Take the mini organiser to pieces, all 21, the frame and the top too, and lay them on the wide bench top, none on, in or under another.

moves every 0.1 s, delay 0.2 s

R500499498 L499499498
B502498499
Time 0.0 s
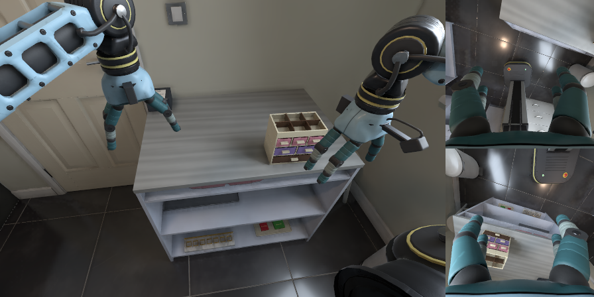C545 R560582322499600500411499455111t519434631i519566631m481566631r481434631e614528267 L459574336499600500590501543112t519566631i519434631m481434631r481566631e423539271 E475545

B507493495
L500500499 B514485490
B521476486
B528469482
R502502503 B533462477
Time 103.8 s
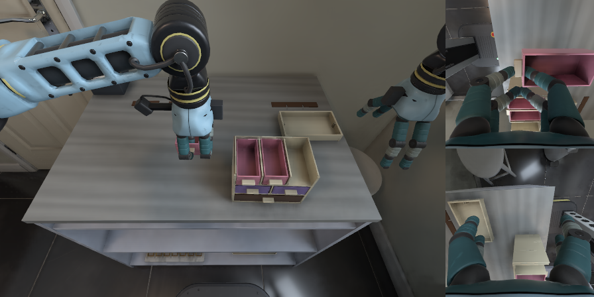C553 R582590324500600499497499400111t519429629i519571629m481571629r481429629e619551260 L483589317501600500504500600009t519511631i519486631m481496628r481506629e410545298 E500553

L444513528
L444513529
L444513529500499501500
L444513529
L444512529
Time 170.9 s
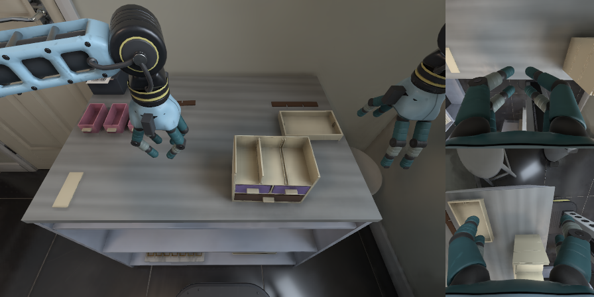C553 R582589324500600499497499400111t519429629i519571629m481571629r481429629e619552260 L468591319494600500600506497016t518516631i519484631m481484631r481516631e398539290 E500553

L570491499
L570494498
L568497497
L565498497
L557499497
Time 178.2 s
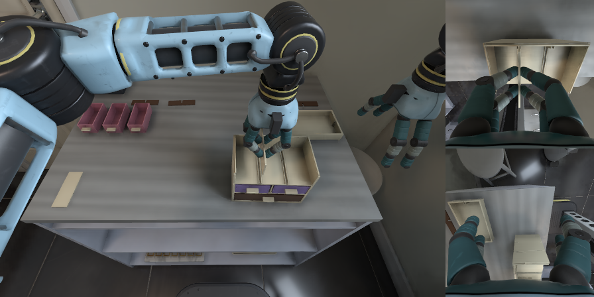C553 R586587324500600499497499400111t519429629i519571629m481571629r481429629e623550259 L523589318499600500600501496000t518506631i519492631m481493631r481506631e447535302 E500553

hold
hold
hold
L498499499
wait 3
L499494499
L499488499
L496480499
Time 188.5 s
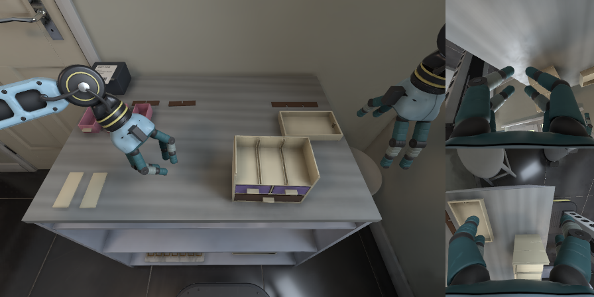C553 R582589324500600499497499400111t519429629i519571629m481571629r481429629e620552260 L464606319548587485554484582017t518516631i519484631m481484631r481516631e380551274 E500553

Re499502502 L529507501489485483500
L529507501490484483500e503511504
L529508501490484483500
L529507501489484483500
L529507501489484484500
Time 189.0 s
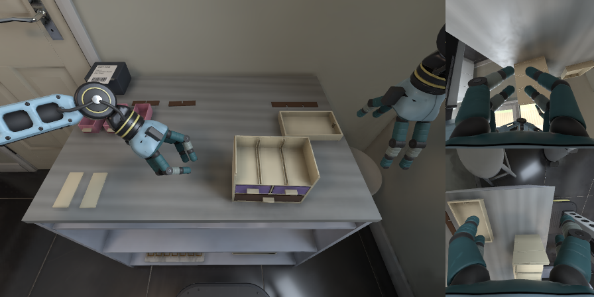C553 R582590324500600499497499400111t519429629i519571629m481571629r481429629e620552260 L476609320568572485533488594017t518516631i519484631m481484631r481516631e381555275 E500553

L529507501490485484500
L526506500491486486500
L523505499492488487500
L517504499494491490500
L512503499496493493500
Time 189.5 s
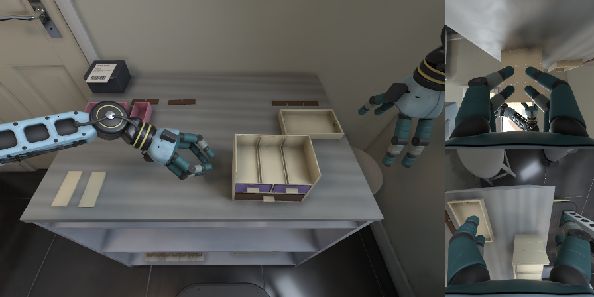C553 R586586324500600499497499400111t519429629i519571629m481571629r481429629e623550260 L492608321585553492511498599017t518516631i519484631m481484631r481516631e387559277 E500553

L507502499
L503501499499498498500
L501500499
hold
hold
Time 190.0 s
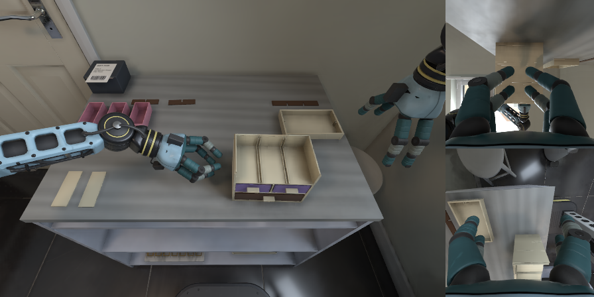C553 R586586324500600499497499400111t519429629i519571629m481571629r481429629e623550260 L495609321588547495505501600017t518516631i519484631m481484631r481516631e387562277 E500553

Lt500504501i500496501m500496501r500504501
Lt500524504i500476504m500476504r500524504
Lt500552498i500450498m500449498r500550498
Lt500562489i500433486m500433486r500567486
Lt500555479i500440478m500441478r500559478
Lt500533481m500462480r500539480
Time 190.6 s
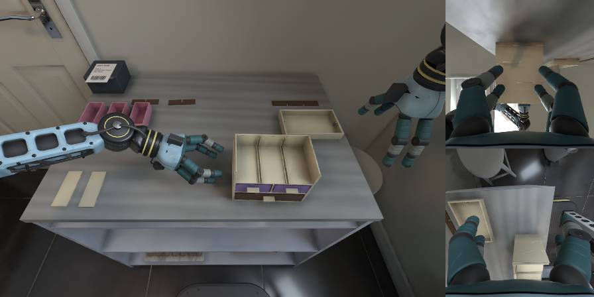C553 R586586324500600499497499400111t519429629i519571629m481571629r481429629e623550260 L495609321588547495505501600078t518550634i519455635m481455634r481545635e387562277 E500553

hold
hold
hold
L504502499t500487508i500512508m500513509r500487508
L508504498i500513508
L513507498t500488508m500513508
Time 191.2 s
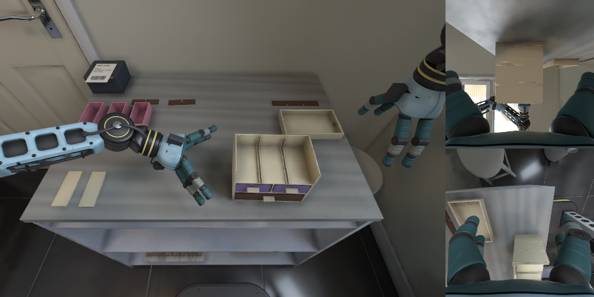C553 R586586324500600499497499400111t519429629i519571629m481571629r481429629e623550260 L495609321588547495505501600112t518594613i519406613m481407614r481594613e387562277 E500553

L516508498t500490507i500511507m500510506r500490506
L517508499t500495503i500505503m500508504r500494503
L515507499t500494503i500505503
L510505499t500496502r500497502
Lt500493504i500508504m500508504r500492504
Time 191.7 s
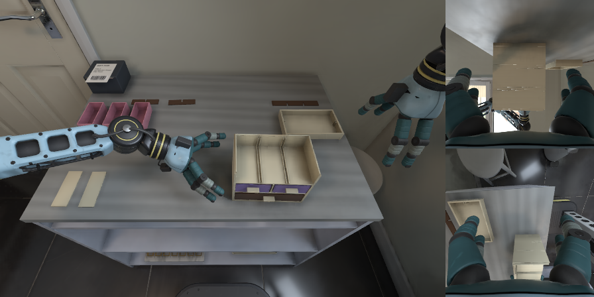C553 R586586324500600499497499400111t519429629i519571629m481571629r481429629e623550260 L500611321588547495505501600112t518577625i519421623m481422624r481579623e390563280 E500553

Lt501500500i500502501m500501501r500499501
Lt500495502i500510505m500509504r500491504
Lt500503498i500499500m500497499r500501500
Lt500502499
hold
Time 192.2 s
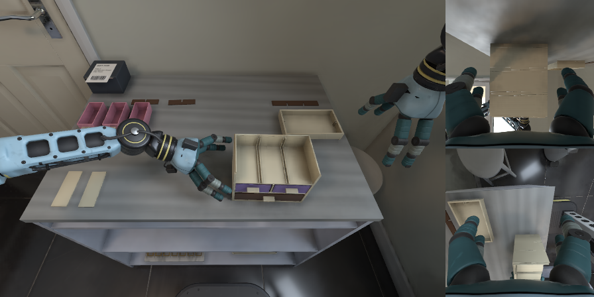C553 R586586324500600499497499400111t519429629i519571629m481571629r481429629e623550260 L503612321588547495505501600112t519572627i519427626m481429627r481573626e392564282 E500553

L501500499
L504501498
L506502498
L507503498
L507503499
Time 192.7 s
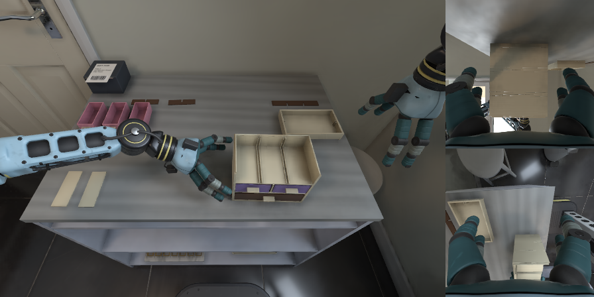C553 R586586324500600499497499400111t519429629i519571629m481571629r481429629e623550260 L503613321588547495505501600112t519574626i519426626m481426627r481574626e392564282 E500553

L507503499
L507502499
L506502498
L507502498
L507503499
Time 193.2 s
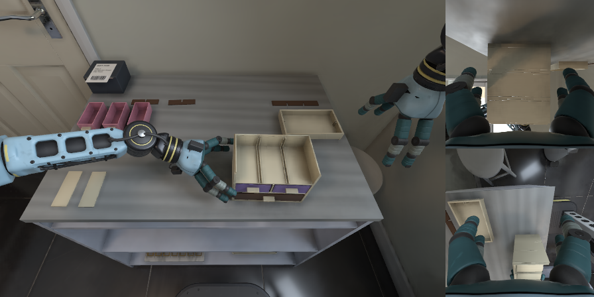C553 R586587324500600499497499400111t519429629i519571629m481571629r481429629e623550260 L506614321588547495505501600112t519574626i519426626m481426626r481574626e394565284 E500553

L507503499
L507503499
L506502499
hold
L502500499
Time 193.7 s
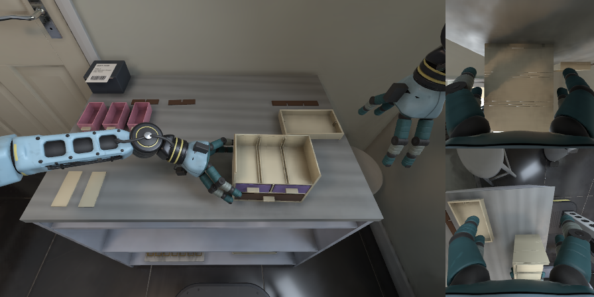C553 R586587324500600499497499400111t519429629i519571629m481571629r481429629e623550260 L509615321588547495505501600112t519574626i519426626m481426626r481574626e396565285 E500553

hold
hold
hold
Lt500497503i500504503m500505503r500495503
hold
Lt500495503i500505503m500505503
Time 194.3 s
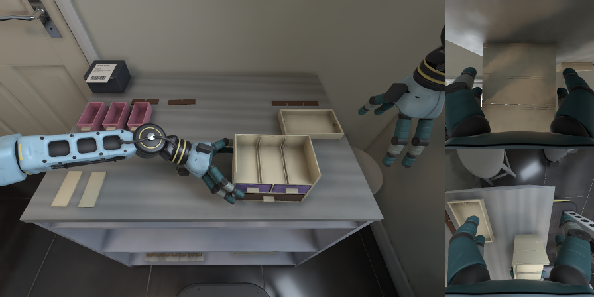C553 R586587324500600499497499400111t519429629i519571629m481571629r481429629e623550260 L510615321588547495505501600112t519574626i519426626m481426626r481574626e397565286 E500553

Lt500492503i500506503m500500499r500496503
Lt500491502i500506502m500499499r500496502
Lt500495502i500506502r500501500
L500500499t500494501m500499500r500501499
Lt500495500i500506501m500499500
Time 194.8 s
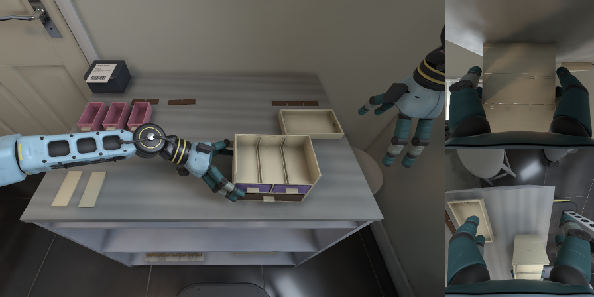C553 R586587324500600499497499400111t519429629i519571629m481571629r481429629e623550260 L510615321588547495505501600112t519563631i519434631m481428627r481569630e397565286 E500553

Li500501501
Lt500499500i500504501m500504501r500495502
Lt500492503i500515505m500515506r500484506
Lt500485504i500528505m500525508r500472507
Lt500481503i500533504m500528507r500470506
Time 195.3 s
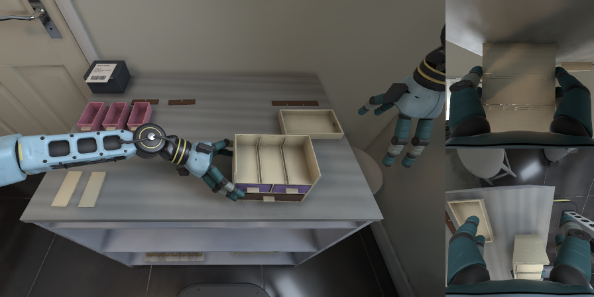C553 R586587324500600499497499400111t519429629i519571629m481571629r481429629e623550260 L510615321588547495505501600109t519561631i519435631m481428627r481569629e397565286 E500553

Lt500481503
Li500532504
Li500531504m500525506r500474505
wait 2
R495499499t500509502i500488502m500490502r500510502
R489498500t500513502i500485502m500487502r500514502
R478497502t500511502i500487502r500512502
R467496504t500514501i500487501m500486501r500514501
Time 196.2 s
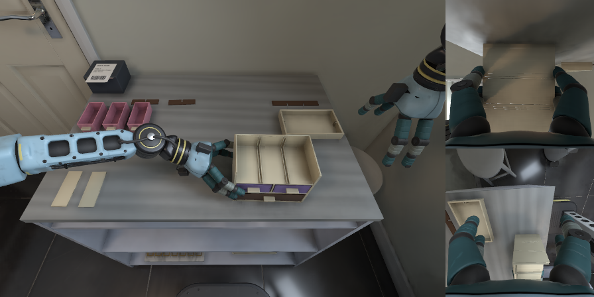C553 R586586324500600499497499400111t519431629i519570629m481569629r481430629e623550260 L510615321588547495505501600104t519558632i519438632m481432629r481564631e397565286 E500553

R454495505t500513500i500488500m500487500r500512500
R443494506t500512500i500488500m500488500r500512500
R436493507t500512500i500489500m500488500r500511500
R432493508t500512500i500488500m500488500r500512500
R431493509t500512500i500488500m500488500r500512500e464494545
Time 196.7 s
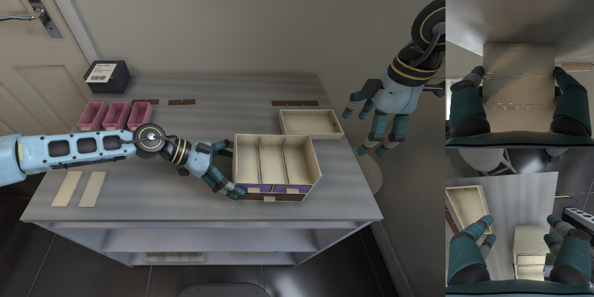C553 R573585326500600499497499400081t519452631i519549631m481549631r481450631e619550268 L510615321588547495505501600104t519558632i519438632m481432629r481564631e397565286 E500553

R431494508500499501500t500512500i500488500m500488500r500512500e461487542
R433495508t500512500i500488500m500488500r500512500
R437495507t500512500i500488500m500488500r500512500 Li500532504m500524506r500476505
R443497506t500512500i500488500m500488500r500512500
R448499504t500505500i500488500m500488500r500512500
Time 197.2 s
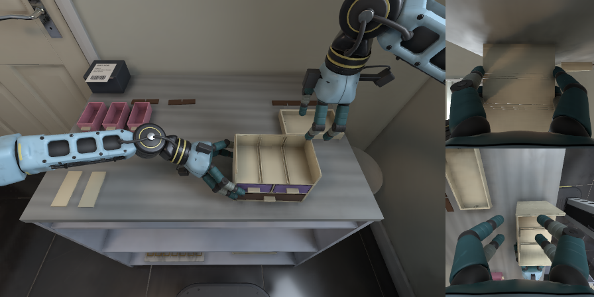C553 R545583330500600499498499400044t519471631i519532631m481532631r481468631e603547288 L510615320588547495505501600104t519558632i519438632m481432629r481564631e397565286 E500553

R454503502t500505500i500494500m500495500r500506500
R460507501i500495500m500495500r500505500
R471513500t500505499i500495498m500495498r500505498
R481517500t500501500i500498500m500499500r500501500
R490518499m500499500r500501500
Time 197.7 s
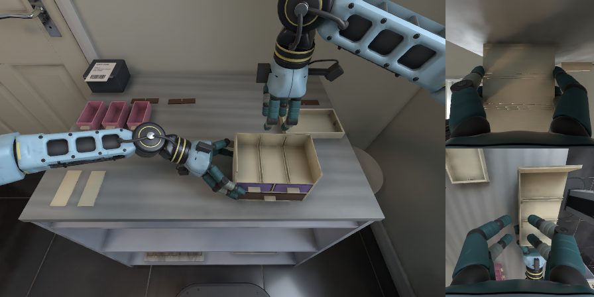C553 R527582331500600499498499400023t519481631i519520631m481521631r481479631e592545295 L510614320588547495505501600104t519558632i519438632m481432629r481564631e397565286 E500553

R496516499
R499511499
hold
Lt500482503m500523506
hold
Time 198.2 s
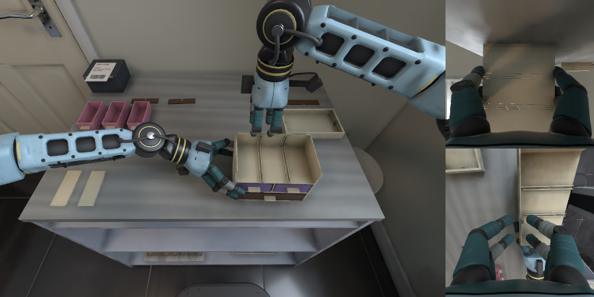C553 R522588332500600499498499400020t519482631i519518631m481518631r481481631e589547297 L510614320588547495505501600104t519558632i519438632m481432629r481564631e397565286 E500553

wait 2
R500502499
R501504499
R501506499
R501507499
R501508499
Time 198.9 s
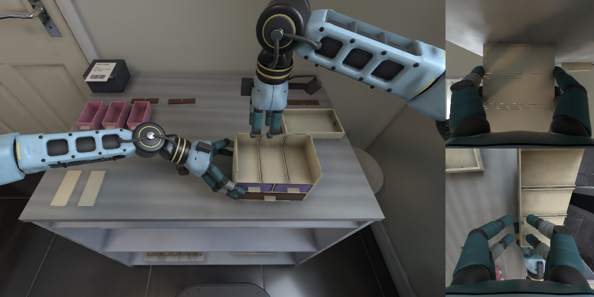C553 R522589332500600499498499400020t519482631i519518631m481518631r481481631e589548297 L510614320588547495505501600104t519558632i519438632m481432629r481564631e397565286 E500553

R500508499
R500508499
R500507498
R500507498
R500507498 Lt500481503i500533504m500522506r500477505
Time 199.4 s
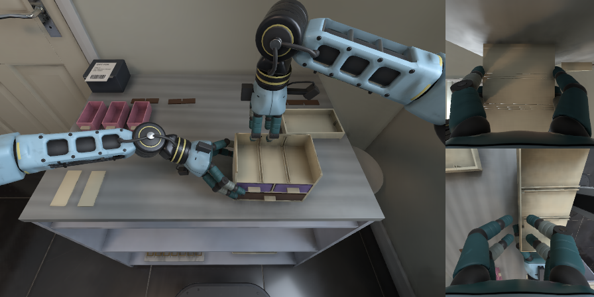C553 R522593332500600499498499400020t519482631i519518631m481518631r481481631e589549297 L510614320588547495505501600104t519558632i519438632m481432629r481564631e397565286 E500553

R500508499
R501508499
R501508499
R501507499
R500507499
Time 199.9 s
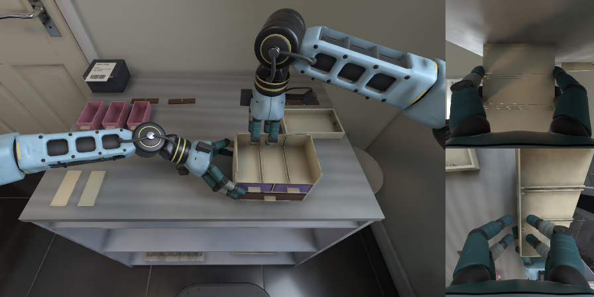C553 R522596331500600499498499400020t519482631i519518631m481518631r481481631e590551297 L510614320588547495505501600104t519558632i519438632m481432629r481564631e397565286 E500553

R500506499
hold
hold
R500500499
hold
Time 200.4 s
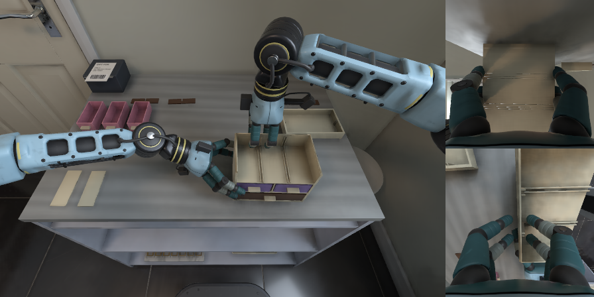C553 R523598331500600499498499400020t519482631i519518631m481518631r481481631e590552296 L510614320588547495505501600104t519558632i519438632m481432629r481564631e397565286 E500553

hold
Rt500505500i500494500m500495500r500505500
hold
Rt500505500r500505500 Li500534504m500521506r500478505
Rt500505500i500494500m500495500r500505500
Rt500505500i500494500m500495500r500505500
Rt500505500i500494500m500495500r500505500
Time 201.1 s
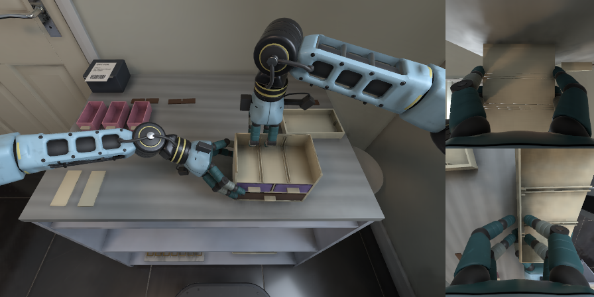C553 R522598331500600499498499400011t519486631i519513631m481514631r481486631e590552296 L510614320588547495505501600104t519558632i519438632m481432629r481564631e397565286 E500553

Rt500505500i500494500m500495500r500505500
Rt500501500i500499499m500495500r500505500
Rt500502499i500496498m500498499r500502499
Rt500509496i500485493m500487494r500512494
Rt500516491i500475486m500478487r500522487
Rt500520489i500470482m500472483r500527483
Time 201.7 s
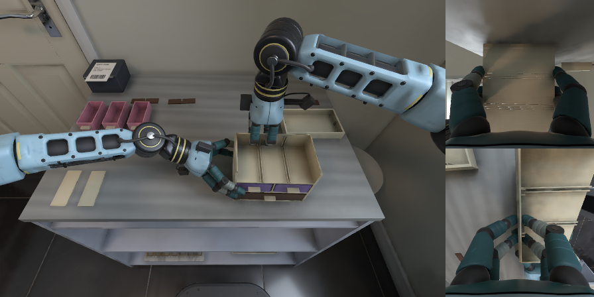C553 R522598331500600499498499400001t519491631i519509632m481509631r481492631e590552296 L510614320588547495505501600104t519558632i519438632m481432629r481564631e397565286 E500553

Rt500519490
Rt500518490m500474484
hold
Lt500480503i500535504m500520506r500479505
R500497499
R500496499
R500495499
R500494499
R500494499
R500495499
R500496500
R500495500
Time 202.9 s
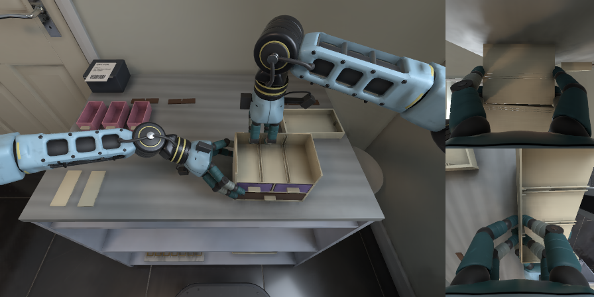C553 R522597331500600499498499400000t519493630i519507631m481508631r481493630e590551296 L510614320588547495505501600104t518558632i519438632m481431629r481564631e397565286 E500553

R501495500
R501495500
R501495500
R500495500e499494500
Rt500517491m500473483r500524485 Le501499500
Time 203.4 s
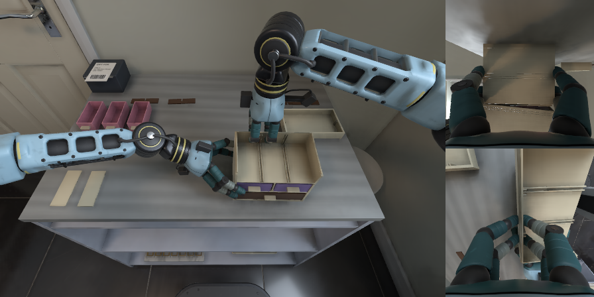C553 R522596331500600499498499400000t519493630i519508631m481508631r481493630e590551296 L510614321588547495505501600104t519558632i519438632m481432629r481564631e397565286 E500553

Re499496501
hold
hold
Li500535504m500519505r500480505
hold
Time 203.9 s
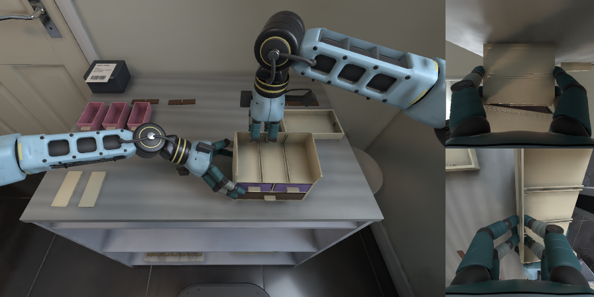C553 R522596331500600499498499400000t519493630i519508632m481508631r481494630e590550296 L510615321588547496504501600104t519558632i519438632m481432629r481564631e397565286 E500553

hold
R501498499
R501498498
hold
R500498497
R500496497
R500495498
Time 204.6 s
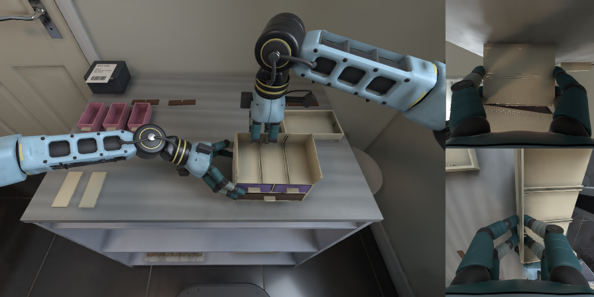C553 R523596331500600499498499400000t519493630i519508632m481508631r481493630e590551296 L510616321588547496504501600104t519558632i519438632m481432629r481565631e397565286 E500553

R500494498i500470481r500524486 Li500535504m500517505
R500493499
R500493499
R500493499
R500493499
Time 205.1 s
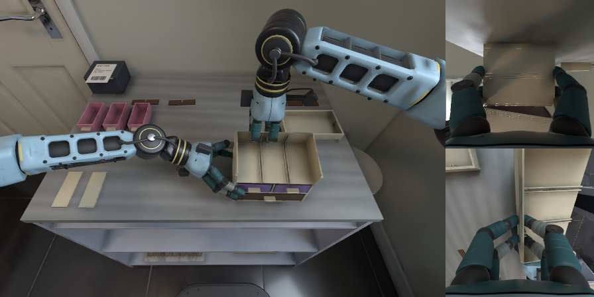C553 R522595331499600499498499400000t519493630i519508632m481508631r481493630e590550296 L510616320588547496504501600104t519558632i519438632m481432629r481565631e397565286 E500553

R500493499
R500493498t500516492i500471481m500472482
R500493498
hold
hold
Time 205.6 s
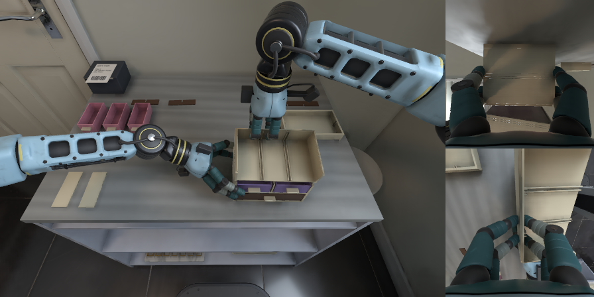C553 R522593331500600499498499400000t519493630i519508631m481508631r481493630e590549296 L510616320588547496504501600104t519558632i519438632m481432629r481565631e397565286 E500553

hold
hold
R501494499
R502488499
R504480498
R506475498
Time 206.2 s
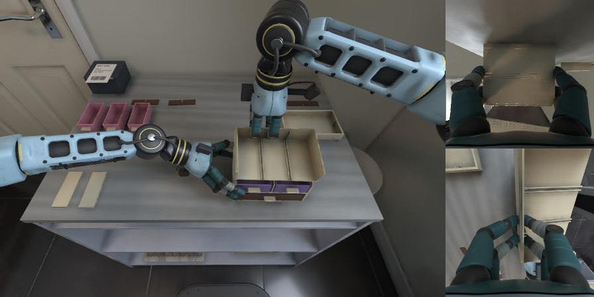C553 R522591330500600499498499400000t519493630i519508631m481508631r481493630e590549296 L510616320588547496504501600104t519558632i519438632m481432629r481565631e397565286 E500553

R510477498499502499500
R514483498499505500500e508488495
R520489499500511500500e514487491 Lt500479503i500536504m500516505r500480505
R527494499500516500500i500470480
R534497499500520499500
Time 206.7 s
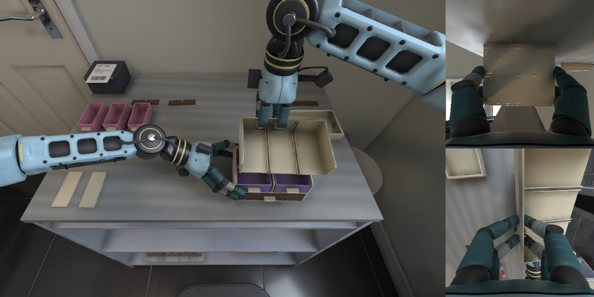C553 R526583330499600499493499400000t519493630i519508631m481508631r481493630e592544295 L510616320588547496504501600104t519558632i519438632m481432629r481565631e397565286 E500553

R539498500499523500500
R543499500499524500500
R545499500500525500500
R546499500500525499500
R546500499500525499500
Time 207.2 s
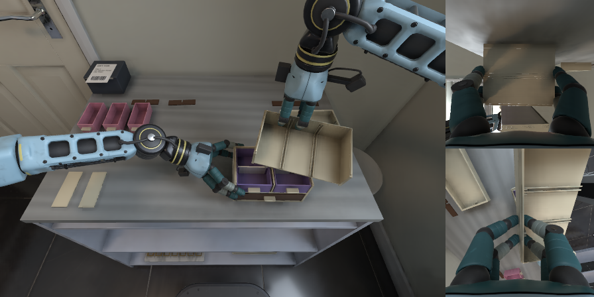C553 R541583331499600499465499406000t519493630i519508631m481508631r481493630e602544288 L510616320588547496504501600104t519558632i519438632m481432629r481565631e397565286 E500553

R544501499499525499500
R542502499499525500500
R538503499499525501500
R535503499499525502500
R533504499498525502500
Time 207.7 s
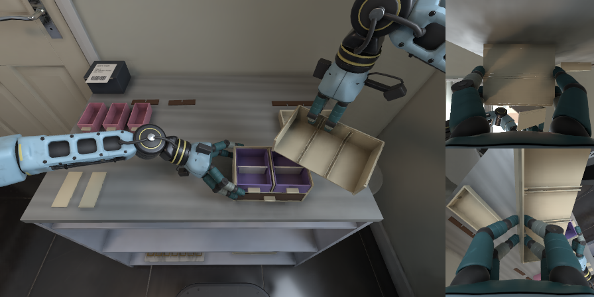C553 R557584331498600499436498423000t519493630i519508631m481508631r481493630e611545279 L510616320588547496504501600104t519558632i519438632m481432629r481565631e397565286 E500553

R533504498498525502500
R533504499498525502500
R533504499499525502500
R533505499499525503500
R532505499499525503500
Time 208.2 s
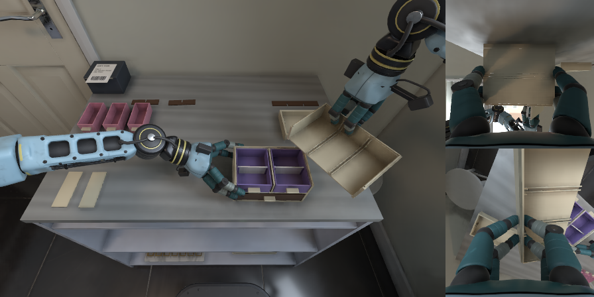C553 R569585331495600498416495446000t519493630i519508631m481508631r481493630e616547273 L510616320588547496504501600104t519558632i519438632m481432629r481565631e397565286 E500553

R532505499498525503500m500471481r500523487
R530505499498524502500
R527507499498524502500
R523508499499522502500
R520510499499519502500
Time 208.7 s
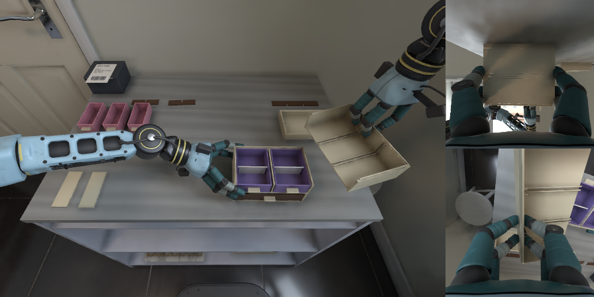C553 R581588331490600499403490476000t519493630i519508631m481508631r481493630e620548266 L510616320588547496504501600104t519558632i519438632m481432629r481565631e397565286 E500553

R516512498499514501500
R513517498500509501500
R511522498
R508527498
R505529498
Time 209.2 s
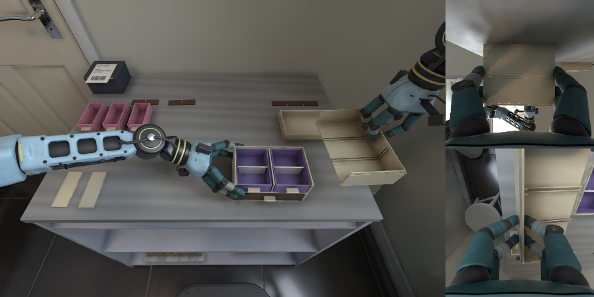C553 R588593331488599500401488498000t519493630i519508631m481508631r481493630e622550262 L510616321588547496504501600104t519558632i519438632m481432629r481565631e397565286 E500553

R502530499
R500531499
R499531499
R500531499500500500500
R500531498
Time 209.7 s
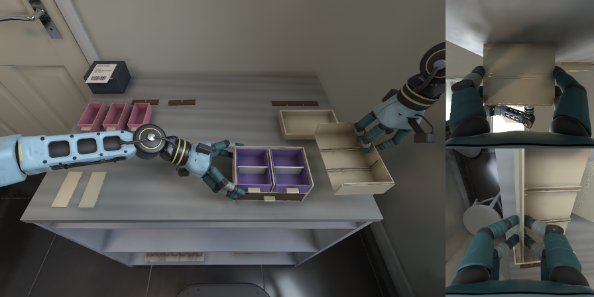C553 R590605331488599500401488499000t519493630i519508631m481508631r481493630e623552260 L510616321588547496504501600104t519558632i519438632m481432629r481565631e397565286 E500553

R500530498
R500526499
R500521499
R499513499
hold
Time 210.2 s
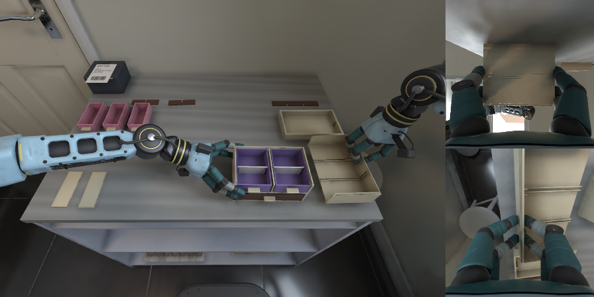C553 R590617331488599500401488499000t519493630i519508631m481508631r481493630e623555260 L510616321588547496504501600104t519558632i519438632m481432629r481565631e397565286 E500553

R499502499 Li499537504
hold
Rt500515493i500469479m500471480
hold
hold
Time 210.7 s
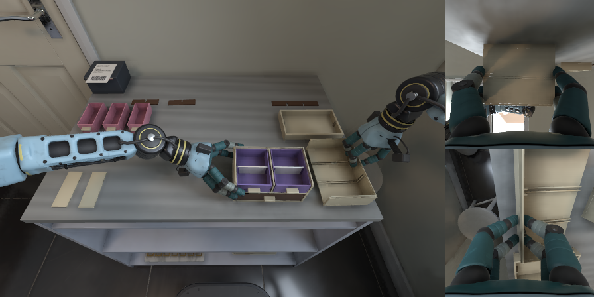C553 R590619331488599500401488499000t519493630i519508631m481508631r481493630e623556260 L510616321588547496504501600104t519558632i519438632m481432629r481565631e397565286 E500553

hold
hold
R499498499
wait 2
R499499499
R499500499
R499502499
R500503499
R500504499
